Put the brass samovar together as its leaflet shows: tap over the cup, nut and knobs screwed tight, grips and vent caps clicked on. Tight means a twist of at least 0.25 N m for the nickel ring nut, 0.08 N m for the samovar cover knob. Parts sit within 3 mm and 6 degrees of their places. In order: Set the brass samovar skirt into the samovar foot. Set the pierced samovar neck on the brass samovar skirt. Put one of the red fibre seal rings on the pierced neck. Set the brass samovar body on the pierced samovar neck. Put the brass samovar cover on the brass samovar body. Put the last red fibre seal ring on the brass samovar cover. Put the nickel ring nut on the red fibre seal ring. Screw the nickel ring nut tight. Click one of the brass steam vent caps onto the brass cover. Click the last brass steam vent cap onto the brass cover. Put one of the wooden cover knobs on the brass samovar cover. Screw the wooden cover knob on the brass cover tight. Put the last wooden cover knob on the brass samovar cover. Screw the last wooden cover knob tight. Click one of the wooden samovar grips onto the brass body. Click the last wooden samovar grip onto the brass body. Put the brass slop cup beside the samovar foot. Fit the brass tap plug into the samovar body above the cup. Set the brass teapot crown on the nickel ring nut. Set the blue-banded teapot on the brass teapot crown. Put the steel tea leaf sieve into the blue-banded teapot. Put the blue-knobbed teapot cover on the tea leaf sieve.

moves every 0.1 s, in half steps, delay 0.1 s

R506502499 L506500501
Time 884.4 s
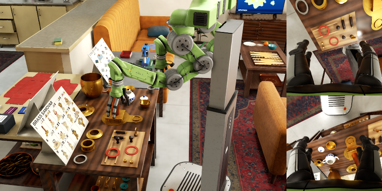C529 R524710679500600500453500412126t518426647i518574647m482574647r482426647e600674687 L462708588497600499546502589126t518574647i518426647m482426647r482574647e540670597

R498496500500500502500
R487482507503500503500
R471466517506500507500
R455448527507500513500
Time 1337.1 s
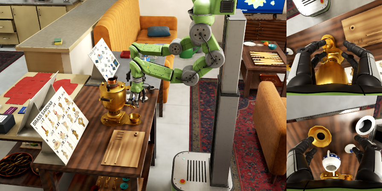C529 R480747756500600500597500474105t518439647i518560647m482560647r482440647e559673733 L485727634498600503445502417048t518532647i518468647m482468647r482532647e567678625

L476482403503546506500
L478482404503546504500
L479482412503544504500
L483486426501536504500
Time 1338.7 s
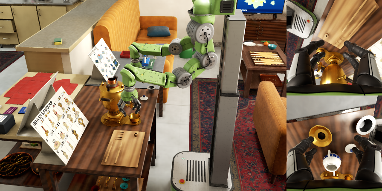C529 R478746756499600500596501474105t518439647i518560647m482560647r482440647e553673734 L474720601495599509409499458050t518533647i518467647m482467647r482533647e550677618

B531501500
R500504500 B524501500
L510498498 B511500500
hold
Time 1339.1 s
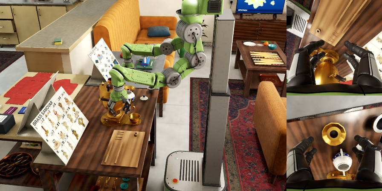C529 R463748758501600500597499474105t518439647i518560647m482560647r482440647e543673735 L459722603497600509409501458050t518533647i518467647m482467647r482533647e540677619

hold
hold
R504506499
hold
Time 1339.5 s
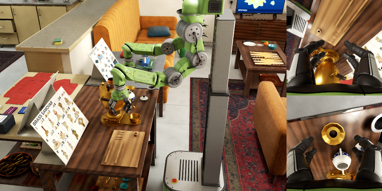C529 R467746758499600500596501474105t518439647i518560647m482560647r482440647e544673735 L464719602495599509409499458050t518533647i518467647m482467647r482533647e541677619

hold
R502502500
hold
hold
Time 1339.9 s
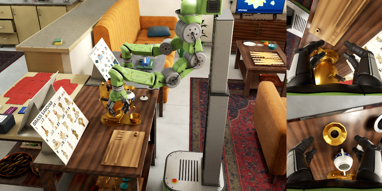C529 R464748758500600500597500474105t518439647i518560647m482560647r482440647e544673735 L460721603496600509409500458050t518533647i518467647m482467647r482533647e541677619

R510514500 L510496500
R504536501
R502556502
R500566502
